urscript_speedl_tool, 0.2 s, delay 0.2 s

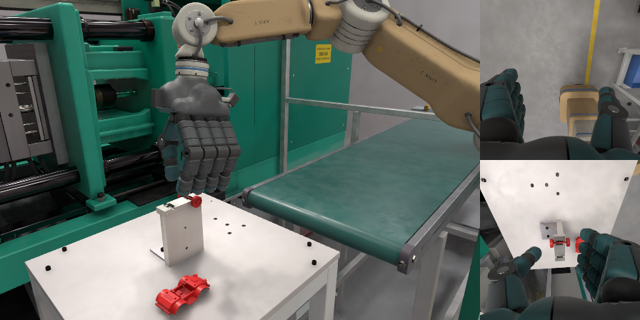R -104 228 601, -8 98 -16, 69 -6 -72, 76, tips 0 -52 180, 43 49 184, 14 49 184, -14 49 184, -43 49 184. L 406 494 -187, 0 100 0, -71 0 70, 156, tips 0 97 180, 43 -93 183, 14 -93 183, -14 -93 183, -43 -93 183. Camera 1347, -1 32 95, 100 2 0

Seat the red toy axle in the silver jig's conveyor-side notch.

speedl(in_tool([-0.009, 0.007, -0.065, 0.00, 0.00, 0.00]), a=5) # right
rq_move(128) # right
set_thumb([0.000, 0.000, 0.000]) # right
set_index([0.000, 0.000, 0.000]) # right
set_middle([0.000, 0.000, 0.000]) # right
set_ring([0.000, 0.000, 0.000]) # right
set_little([0.000, 0.000, 0.000]) # right
speedl(in_tool([0.000, 0.000, 0.000, 0.00, 0.00, 0.00]), a=5) # left
rq_move(0) # left
set_thumb([0.000, 0.000, 0.000]) # left
set_index([0.000, 0.000, 0.000]) # left
set_middle([0.000, 0.000, 0.000]) # left
set_ring([0.000, 0.000, 0.000]) # left
set_little([0.000, 0.000, 0.000]) # left
